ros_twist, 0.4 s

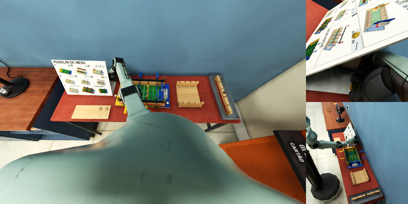R 663 488 49, 0 0 -100, 28 96 0, 17, tips 20 39 148, 31 75 150, 8 75 149, -13 52 68. Base. Head 10 62. Camera 94 11 807, 46 8 -88, 17 -99 0

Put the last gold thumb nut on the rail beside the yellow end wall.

twist: {linear: {x: 0.032, y: -0.044, z: 0.069}, angular: {x: 0.00, y: 0.00, z: 0.24}}
gripper: {position: 0.002}
thumb: {thumb_x: 0.000, thumb_y: 0.000, thumb_z: 0.000}
index: {index_x: 0.000, index_y: 0.000, index_z: 0.000}
middle: {middle_x: 0.000, middle_y: 0.000, middle_z: 0.000}
ring: {ring_x: 0.000, ring_y: 0.000, ring_z: 0.000}
cmd_vel: {linear: {x: 0.000, y: 0.000}, angular: {z: 0.000}}
head: {pan: 0.00, tilt: 0.00}
